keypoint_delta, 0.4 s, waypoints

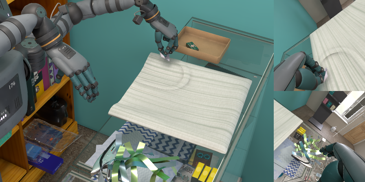R -130 785 953, 0 100 0, 89 0 -45, 96, tips 15 -12 123, 21 106 124, 4 106 125, -13 107 122, -28 104 102. L 142 956 1375, 0 100 0, -96 0 27, 0, tips 15 -42 124, 24 -51 126, 6 -56 124, -9 -41 57, -21 -40 52. Camera 2009, 3 64 77, 100 -4 0

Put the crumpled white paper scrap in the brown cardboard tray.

R500500500500500500500500500 L510494509511502501511500503t501491497i498507498m501501499r499498499l500499499
